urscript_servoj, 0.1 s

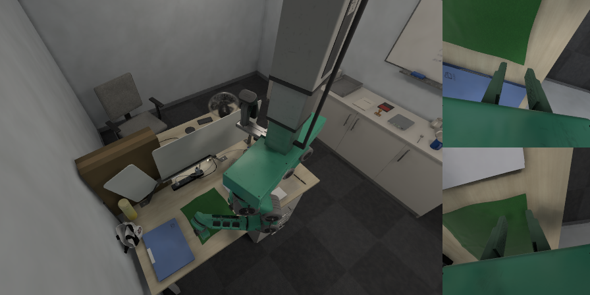R joints -73 -35 61 74 41 -125 39, 124 132 838, 4 -2 -100, -97 23 -4, 36. L joints 42 -52 32 120 45 -123 78, 180 385 839, 4 -2 -100, -97 23 -5, 36. Torso joints 332. Base. Camera -231 664 2219, 44 -49 -75, -76 -65 -1
servoj([-1.2717, -0.6098, 1.0633, 1.2893, 0.7176, -2.1761, 0.6879]) # right
rq_move(168) # right
servoj([0.7329, -0.9153, 0.5668, 2.0980, 0.7851, -2.1457, 1.3603]) # left
rq_move(167) # left
set_torso([0.332])
set_base([0.000, 0.000, 0.0000])

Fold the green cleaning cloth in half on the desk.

servoj([-1.2955, -0.5729, 0.9737, 1.2573, 0.6315, -2.0319, 0.6328]) # right
servoj([0.7596, -0.8829, 0.4871, 2.0456, 0.6988, -1.9914, 1.2430]) # left
